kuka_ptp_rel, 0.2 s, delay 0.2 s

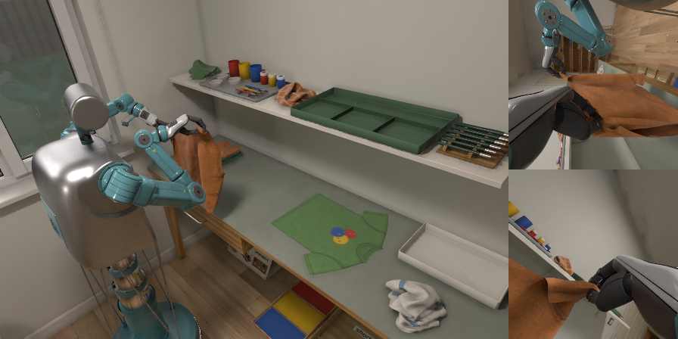R joints 52 -3 -48 142 -54 -115 18, 426 -134 1306, 76 -28 -59, 55 -21 81, 0, tips 13 46 121, 22 57 125, 3 57 124. L joints 69 69 -45 132 93 -53 -46, 431 172 1222, 67 -15 -72, 9 99 -12, 0, tips 16 -44 123, 22 -56 126, 2 -49 123. Torso joints 388. Base. Camera -234 -1224 1875, 55 65 -52, 73 -68 -9

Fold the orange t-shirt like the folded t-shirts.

; hold
